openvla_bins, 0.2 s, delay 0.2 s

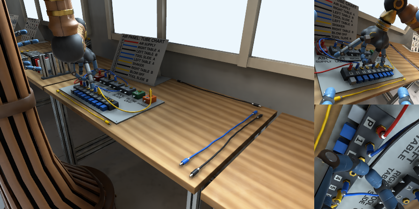R -393 -138 1231, 1 90 44, 86 -23 45, 0, tips 0 -8 164, 130 0 171, 0 10 164, -121 0 175. L -664 -279 1169, 98 -10 16, 4 -71 -70, 195, tips 0 110 179, 110 0 179, 0 -109 179, -109 0 179. Camera 505, 0 -90 -44

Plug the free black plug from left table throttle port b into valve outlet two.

128 128 128 128 128 128 0 128 128 128 128 128 128 128 128 128 128 128 128 128 128 128 128 128 128 255 128 128 128 128 128 128 128 128 128 128 128 128
